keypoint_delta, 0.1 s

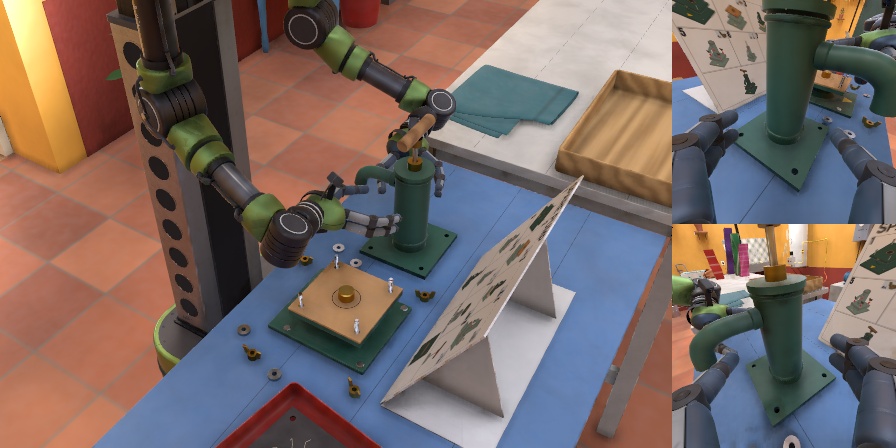R 66 840 1048, 86 26 43, 45 0 -89, 100, tips 0 -59 145, 12 58 147, -12 58 147. L 143 889 1170, -1 25 -97, -100 -1 1, 100, tips 0 59 145, 12 -57 147, -12 -58 147. Base. Camera 1737, -1 64 76, 100 1 0

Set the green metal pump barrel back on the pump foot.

R508503504501499496497499507t500506500i500495500m500495500 L496502491509501499495501501t500494500i500505500m500508500 B500500500
